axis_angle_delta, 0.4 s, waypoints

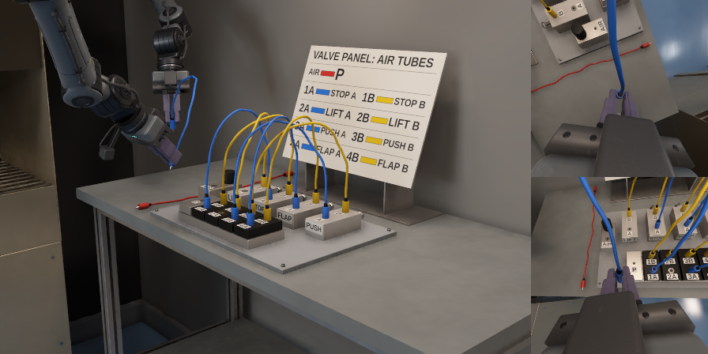R 222 -123 157, 46 54 -70, 76 -65 0, 13. L 176 173 188, 6 -38 -92, -99 -16 0, 14. Base. Camera 471 -1513 472, -3 97 -25, 100 3 -1

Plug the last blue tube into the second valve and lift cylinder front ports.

right position: 0.0 0.1 0.0; rotation: 0.62 0.71 0.34 0.1; gripper: 0.0
left position: 0.0 0.1 0.0; rotation: 0.94 0.26 -0.22 0.1; gripper: 0.0
base: 1.7 -3.6 3.1
